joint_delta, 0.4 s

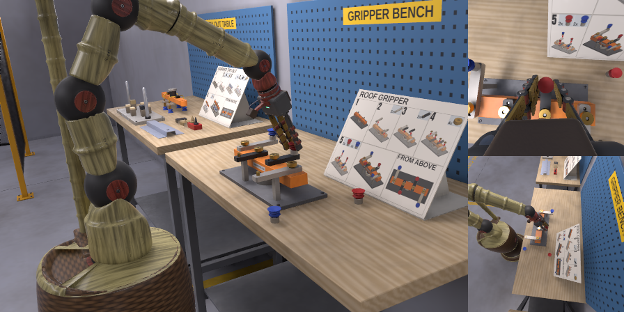R joints -5 -9 29 101 2 35 -2, 600 56 137, 41 6 -91, 10 -99 -2, 33. Torso joints 80. Base. Camera -117 -1114 521, 39 88 -29, 90 -43 -8

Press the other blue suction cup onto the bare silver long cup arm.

R500499499500499500501515 B500500500
